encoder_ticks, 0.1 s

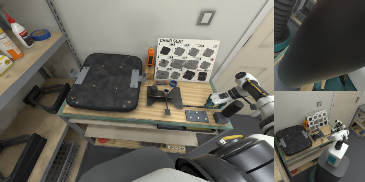R joints -2 68 56 111 -86 -107, 262 -603 35, 1 2 -100, 37 93 3, 16, tips 17 25 106, 17 68 108, 6 44 74, -10 40 66, -22 39 59. Torso joints 381. Base. Head -20 50. Camera 71 -33 677, 59 -22 -78, -34 -94 0
2031,2826,2686,3309,1075,829,16,17,25,106,17,68,108,6,44,74,-10,40,66,-22,39,59,381,0,0,2048,1821,2617

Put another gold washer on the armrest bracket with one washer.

2044,2813,2675,3290,1070,823,15,17,25,106,17,69,108,6,44,73,-10,40,65,-21,39,59,381,0,0,2048,1822,2617
